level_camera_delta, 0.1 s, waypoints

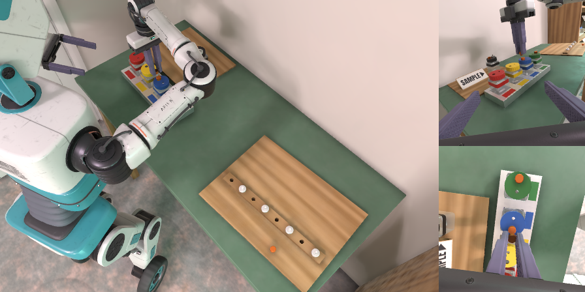R -225 859 865, 0 100 -1, -77 -1 -64, 15. L -488 877 940, 97 21 -10, -10 0 -100, 128. Base. Camera 996, 0 84 54, 100 0 0

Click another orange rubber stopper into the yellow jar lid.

R463500543501501500493 L500500500500500500500 B500500501
